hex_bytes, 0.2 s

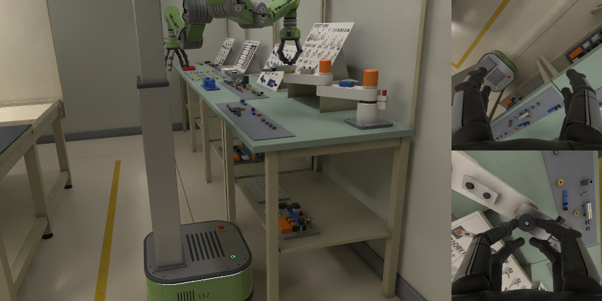R 283 174 1848, 0 100 0, -98 0 17, 25, tips 18 -20 147, 18 21 147, -18 12 145, -18 -12 145. L -266 204 2098, 0 100 0, 52 0 85, 126, tips 18 74 147, 18 -74 147, -18 -74 147, -18 74 147. Base. Camera 1196, -1 30 95, 100 4 0

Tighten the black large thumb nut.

81579D7FE817805DB4EC87FF8057F88007E67F78007E57F980081B7F9800800800800800800000800800800800800800800800800800800800800800800
